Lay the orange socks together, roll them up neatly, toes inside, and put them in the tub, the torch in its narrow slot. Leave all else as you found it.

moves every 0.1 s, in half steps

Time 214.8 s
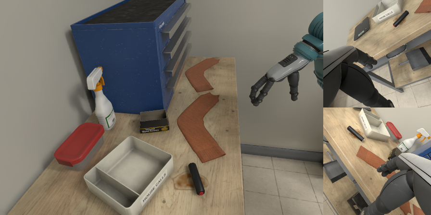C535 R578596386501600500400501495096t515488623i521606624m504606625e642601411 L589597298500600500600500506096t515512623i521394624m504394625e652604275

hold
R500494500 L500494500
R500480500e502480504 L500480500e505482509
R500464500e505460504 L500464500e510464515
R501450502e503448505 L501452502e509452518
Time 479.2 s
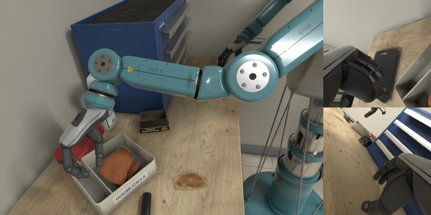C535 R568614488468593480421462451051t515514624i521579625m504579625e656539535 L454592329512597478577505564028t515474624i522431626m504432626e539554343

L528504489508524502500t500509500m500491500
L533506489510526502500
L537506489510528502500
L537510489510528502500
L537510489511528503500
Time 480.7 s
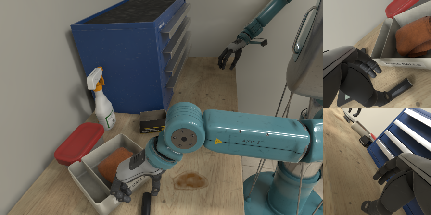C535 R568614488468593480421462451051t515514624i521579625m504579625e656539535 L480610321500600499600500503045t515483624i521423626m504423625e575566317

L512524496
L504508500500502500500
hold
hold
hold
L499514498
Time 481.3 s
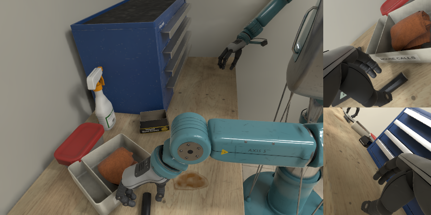C535 R568614488468593480421462451051t515514624i521579625m504579625e656539535 L481613321500600500600500500045t515483624i521423626m504423625e577567317

L496528497502500499500
L496538497
L496540497
L498538496
L498532496
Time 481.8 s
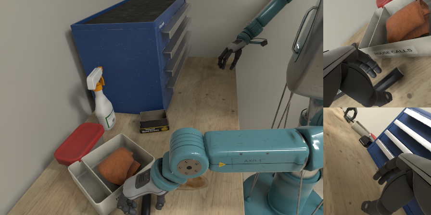C535 R568614488468593480421462451051t515514624i521579625m504579625e656539535 L480622320500600500600500500045t515483624i521423626m504423625e576568319

L497520499
hold
hold
hold
Lt500494500i500505500m500505500
hold
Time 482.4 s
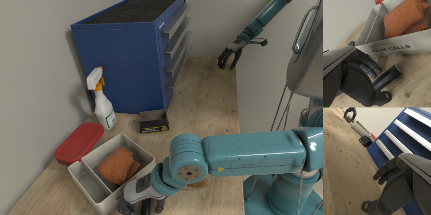C535 R568614488468593480421462451051t515514624i521579625m504579625e656539535 L480624320500600500600500500040t515480624i521426626m504426626e575569320

L500498500500502500500t500494500i500506500m500505500
Lt500495500i500506500m500505500
Lt500496500i500506500m500505500
Lt500496500i500506500m500505500
Lt500496500i500506500m500506500
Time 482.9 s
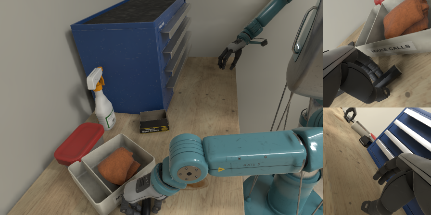C535 R568614488468593480421462451051t515514624i521579625m504579625e656539535 L480624320500600500600500499025t516474625i521435626m504433626e575569320

Lt500495500i500506500m500505500
Lt500495500i500506500m500506500
Lt499500500i500501500m500506500
Lt500496499i500504499m500501499
Lt501489497i499507497m500502498
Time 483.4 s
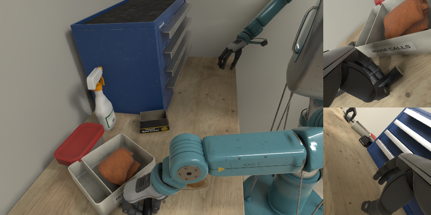C535 R568614488468593480421462451051t515514624i521579625m504579625e656539535 L480624320500600500600500499019t515472625i521439626m504438626e575569320

Lt501482494i499510496m500503497
Lm500504498
Li500511496m500505498
hold
hold
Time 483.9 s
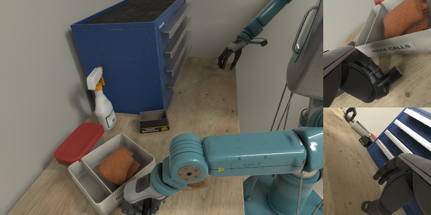C535 R568614488468593480421462451051t515514624i521579625m504579625e656539535 L480624320500600500600500499017t515470624i521439625m504438625e575569320

L500488500
L500476500
L500466500
L500462500
L500458500
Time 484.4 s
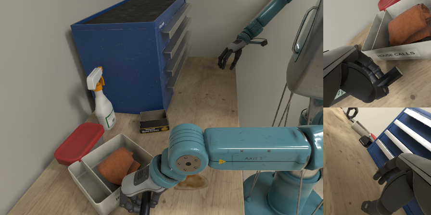C535 R568614488468593480421462451051t515514624i521579625m504579625e656539535 L480617320500600500600500499017t515470624i521439625m504438625e576567318

L500456500500498500500
L500456500500492500500
L498454501500486500500
L496458502500484500500
L493460504500482500500
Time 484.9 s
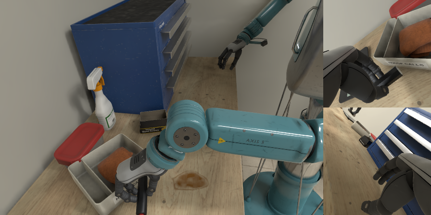C535 R568614488468593480421462451051t515514624i521579625m504579625e656539535 L480606320500600500600500509017t515470624i521439625m504438625e575566316

L493466504500482500500
L493472504498486501500
L496484502498492501500
hold
hold
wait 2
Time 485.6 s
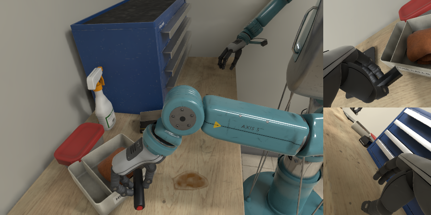C535 R568614488468593480421462451051t515514624i521579625m504579625e656539535 L479601321499600500598501517017t515470624i521439625m504438625e574566317

L487498505499494498500
L473494510499488498500
L462492514497482499500
L460494515497480499500
L457496516496478500500
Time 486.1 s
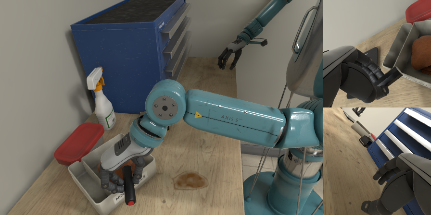C535 R568614488468593480421462451051t515514624i521579625m504579625e656539535 L472600323500600498596500528017t515470624i521439625m504438625e566565321

L454496516496476500500
L450498518496474500500
L449498518496474500500t502484496
L451500522496474500500
L451500522496472500500
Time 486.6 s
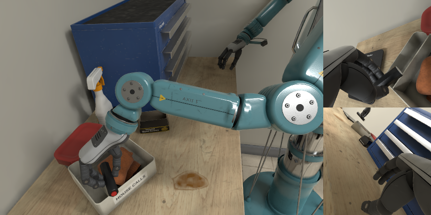C535 R568614488468593480421462451051t515514624i521579625m504579625e656539535 L459600328502600495587501550017t515470624i521439625m504438625e551562332

L452504521495474498500
L454508520495476498500
L456512519496476500500
L458512518496478500500
L463512515496482500500
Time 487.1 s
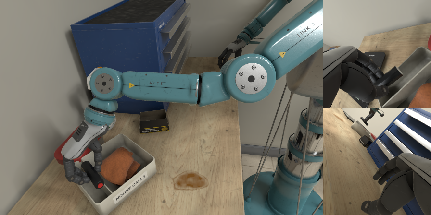C535 R568614488468593480421462451051t515514624i521579625m504579625e656539535 L447602333505600492573502568017t515470624i521439625m504438625e536553349

L469510514496484500500
L482506509
hold
L500502500500500500500
hold
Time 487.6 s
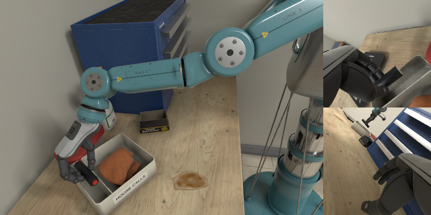C535 R568614488468593480421462451051t515514624i521579625m504579625e656539535 L443603335506599490568503573017t515470624i521439625m504438625e530544357

hold
hold
L502502499
L502506499501500502500
L502510499
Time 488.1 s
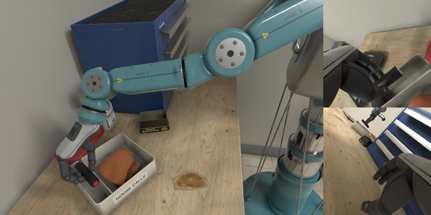C535 R568614488468593480421462451051t515514624i521579625m504579625e656539535 L444604335505599490568503573017t515470624i521439625m504438625e530544356

L501512502502500504500
L503512501
L503512501499500503500
L502510499499500503500
L500510500502500504500
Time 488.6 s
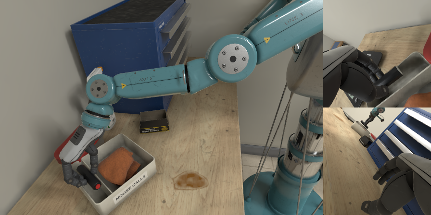C535 R568614488468593480421462451051t515514624i521579625m504579625e656539535 L444607335503600491568505573017t515470624i521439625m504438625e532547356

L502510499502500504500
L502508499
hold
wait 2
L500500500t501492498i499506498m500503499
Lt500499500i500501500m500501500
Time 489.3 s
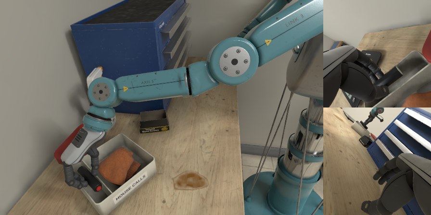C535 R568614488468593480421462451051t515514624i521579625m504579625e656539535 L444608335502600491568505573017t515470624i521439625m504438625e532548355

Lt500501500i500499500m500499500
Lt500501500i500498500m500498500
Lt500502500i500498500m500497500
Lt500502500i500497500m500497500
Lt500508500i500491500m500492500
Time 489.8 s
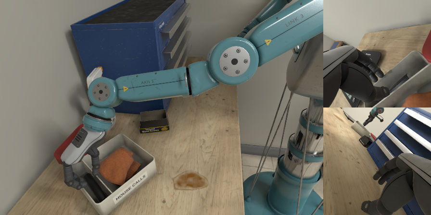C535 R568614488468593480421462451051t515514624i521579625m504579625e656539535 L444608335502600491568505573023t515473625i521436625m504435625e532548355

Lt500506500
Li500494500m500494500
hold
Li500499500
hold
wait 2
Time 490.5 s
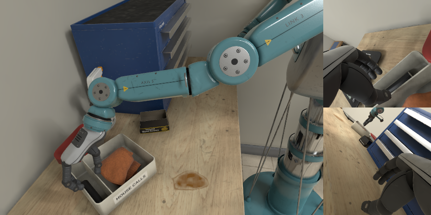C535 R568614488468593480421462451051t515514624i521579625m504579625e656539535 L444608335502600491568505573037t515479625i521427625m504427625e532548355

L500496500
L500488500
L500480500
L500472500
L500476500
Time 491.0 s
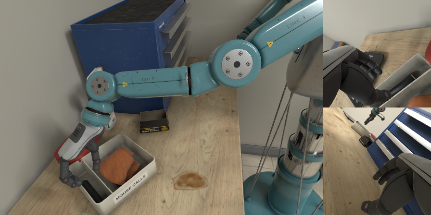C535 R568614488468593480421462451051t515514624i521579625m504579625e656539535 L444604335501600491568505573037t515479625i521427625m504427625e533549354

L500488500
hold
L500500500
hold
L503498501
L505496502500508500500
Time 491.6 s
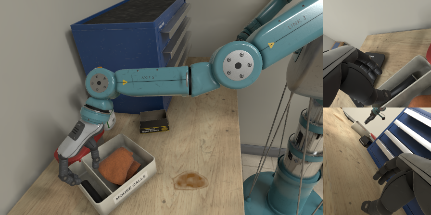C535 R568614488468593480421462451051t515514624i521579625m504579625e656539535 L444603335502600491569505573037t515479625i521427625m504427625e533550353

L511494503500518500500
L514492504502524499500
L516490505502526499500
L516490505502526499500
L517492507504528498500
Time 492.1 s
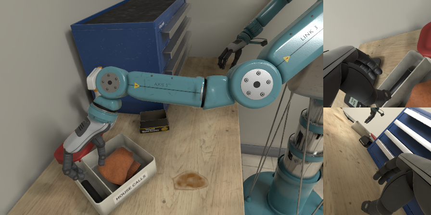C535 R568614488468593480421462451051t515514624i521579625m504579625e656539535 L448601336500600492583504556037t515479625i521427625m504427625e540557345

L518492504504530498500
L521492505502532499500
L522494507502534499500e527506456
L521494505504534498500e525502457
L521494505504536498500
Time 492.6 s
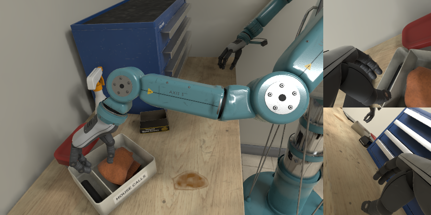C535 R568614488468593480422462451051t515514624i521579625m504579625e656539535 L453599338499600494596502529037t515479625i521427625m504427625e547560335

L522496507504536498500
L523496506504536498500
L525498505504538498500
L525500505501538497500
L523502506501536497500
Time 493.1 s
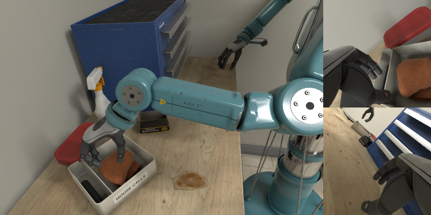C535 R568614488468593480421462451051t515514624i521579625m504579625e656539535 L460598339499600496600501495037t515479625i521427625m504427625e554559326

L522502504503536496500
L524504503503536496500
L524506503501536497500
L524506503501536497500
L522508504501534497500
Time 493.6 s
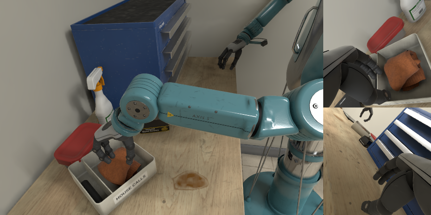C535 R568614488468593480421462451051t515514624i521579625m504579625e656539535 L466599340501600497593498463037t515479625i521427625m504427625e557558321

L522508502501532497500
L522510502501532497500
L522508502501530497500
L520510503501528497500
L517510502502526499500
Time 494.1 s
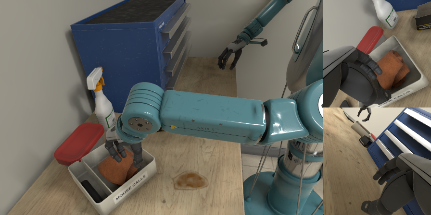C535 R568614488468593480421462451051t515514624i521579625m504579625e656539535 L471602341501600497580497440037t515479625i521427625m504427625e558557318

L517510502502524499500
L517508502501520497500
L510504502501512497500
hold
hold
L500502500500500500500
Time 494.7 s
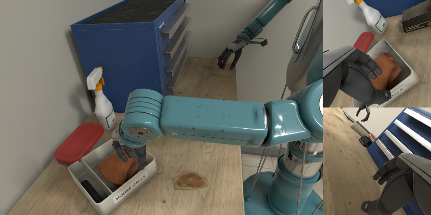C535 R568614488468593480421462451051t515514624i521579625m504579625e656539535 L474603341502600498572497431037t515479625i521427625m504427625e558556318

L500506500
L502510499
L502510499501502502500
L502512499
L502512499
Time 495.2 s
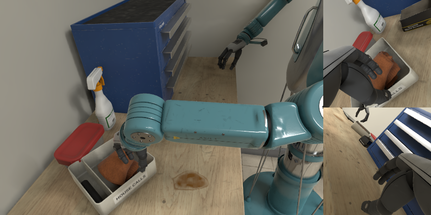C535 R568614488468593480421462451051t515514624i521579625m504579625e656539535 L474605341501600498571498430037t515479625i521427625m504427625e559557318

L501512497
L501512497502502499500
L502512499503502501500
L502512499
L503512496
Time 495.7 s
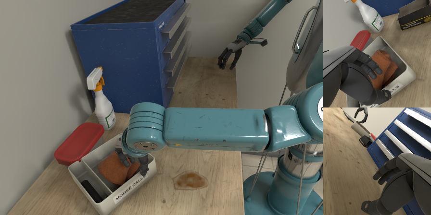C535 R568614488468593480421462451051t515514624i521579625m504579625e656539535 L474609340501600499571499429037t515479625i521427625m504427625e559558319

L503512496500502500500
L502512499
L502512499501502502500
L502512499
L501512497
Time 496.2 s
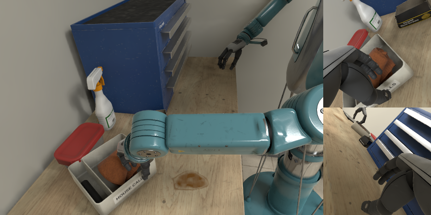C535 R568614488468593480421462451051t515514624i521579625m504579625e656539535 L475612340500600500570500428037t515479625i521427625m504427625e560559320

L501510497
L502512499501502502500
L502510499
L502506499
L500502500
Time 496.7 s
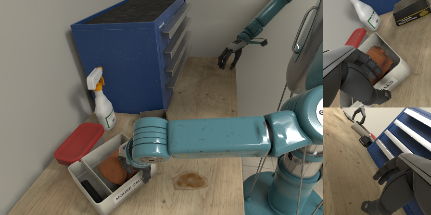C535 R568614488468593480421462451051t515514624i521579625m504579625e656539535 L475614339499600500569501427037t515479625i521427625m504427625e560560320

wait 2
Lt500498500i500501500m500501500
Lt500494500i500505500m500505500
Lt500494500
Lt500494500i500505500m500505500
Lt500495500i500505500m500505500
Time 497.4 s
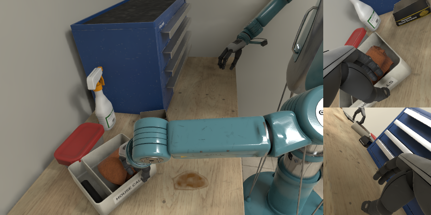C535 R568614488468593480421462451051t515514624i521579625m504579625e656539535 L475614340499600500569500428026t515473625i521432625m504432625e560560320

Lt500495500i500505500m500505500
Lt500495500i500506500m500505500
Lt500495500i500506500m500505500
Lt500495500i500506500m500505500
Lt500495500i500506500m500505500
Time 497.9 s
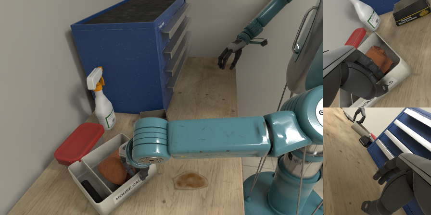C535 R568614488468593480421462451051t515514624i521579625m504579625e656539535 L475614340499600500569500428011t515466625i521441626m504439625e560560320

Lt500495500i500506500m500505500
Lt500495500i500506500m500505500
Lt500494500i500506500m500506500
Lt500497499i500501499m500506499
Lt500494498i499505498m501501499
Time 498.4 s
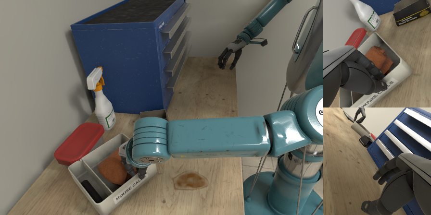C535 R568614488468593480421462451051t515514624i521579625m504579625e656539535 L475614340499600500569501428000t515461625i522446626m503446626e560560320

Lt501489496i499508497m501501498
Lt501485494i499511496m501502498
Li499510496m500503498
Lt501486495i499511496m500504498
hold
L502500499
L507500501502498499500
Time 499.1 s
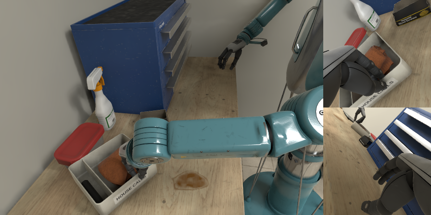C535 R568614488468593480421462451051t515514624i521579625m504579625e656539535 L475614339499600500569501428000t516460624i522447626m504446625e560560320

L513500500502494499500
L516500500500492500500
L519500501500492500500
L521500500500492500500
L523500501499492498500
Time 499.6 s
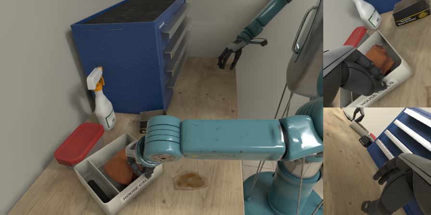C535 R568614488468593480421462451051t515514624i521579625m504579625e656539535 L480614340500600501574501433000t515460625i522448626m504446625e566562318

L525500500499492498500
L525500500500492500500
L523500501500490500500
L522500502500490500500
L521500500500492500500
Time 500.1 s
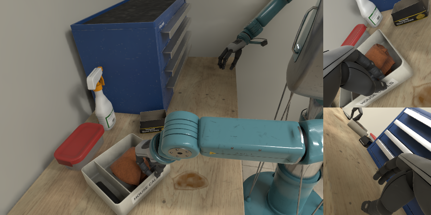C535 R568614488468593480421462451051t515514624i521579625m504579625e656539535 L486614340500600501579500439000t515460625i522448626m504446625e573564315

L521500500500492500500
L518500499500492500500
L515500499500494500500
L509500500
Lt503485495i498509496m500504499
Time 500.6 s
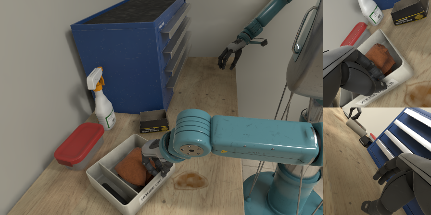C535 R568614488468593480421462451051t515514624i521579625m504579625e656539535 L490614340500600501582501443000t515460625i521448626m504446625e579565314

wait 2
Lt502490497i500507498m500503499
Lt501497499i500502499m500501499
Lt500501500i500499500m500499500
Lt500501500
Lt500502500i500498500m500498500
Lt500502500i500498500m500497500
Lt500506500i500493500m500494500
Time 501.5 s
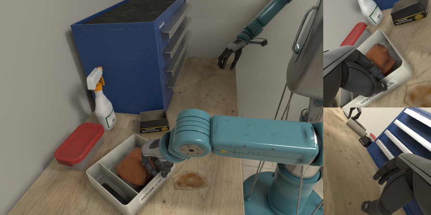C535 R568614488468593480421462451051t515514624i521579625m504579625e656539535 L490614340500600501582500443004t515463625i521445626m504443625e578565314

Lt500510500i500488500m500489500
Lt500514500i500484500m500485500
Lt500514500i500485500m500486500
Lm500492500
hold
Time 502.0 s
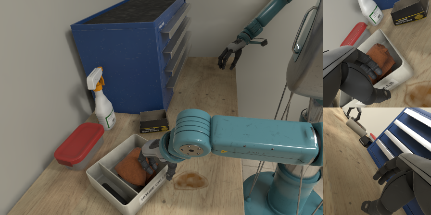C535 R568614488468593480421462451051t515514624i521579625m504579625e656539535 L490614340500600501582500443039t515479625i521426626m504425625e578565314

hold
hold
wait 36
L500496500
L500482500
L500466500
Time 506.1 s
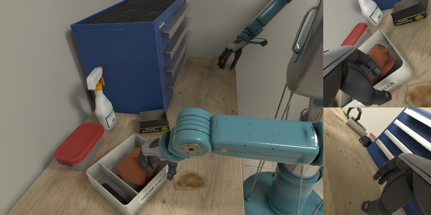C535 R568614488468593480421462451051t515514624i521579625m504579625e656539535 L490613340500600501582500443041t515481625i521425626m504425625e578565314

L498454501
L498448501499498498500
L499444498499490494500
L500442496497482490500
L499440489496476488500
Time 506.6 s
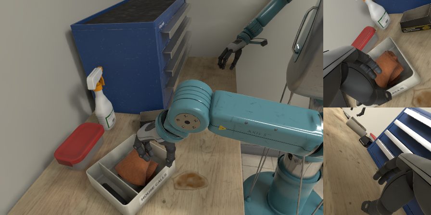C535 R568614488468593480421462451051t515514624i521579625m504579625e656539535 L490599339503600499586497449041t515481625i521425626m504425625e576560311

L501440481495474487500
L503444471495472487500
L505448463495470487500
L507456458494472485500
L507464453495474487500
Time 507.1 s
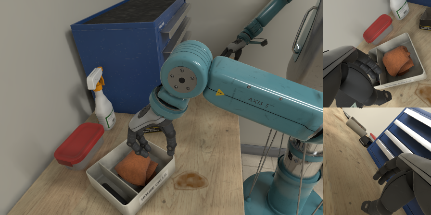C535 R568614488468593480421462451051t515514624i521579625m504579625e656539535 L491585332516599497595484472041t515481625i521425626m504425625e572554307

L508472451495474487500
L510480451496476488500
L509488454495480491500
L507494462496484493500
L504498478497492495500
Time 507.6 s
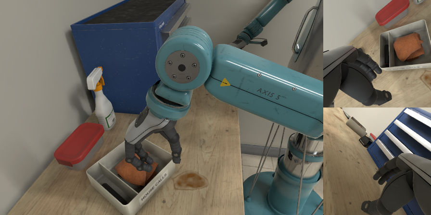C535 R568614488468593480421462451051t515514624i521579625m504579625e656539535 L494581320525597498596475492041t515481625i521425626m504425625e571550305

hold
hold
L500500500500500500500
hold
hold
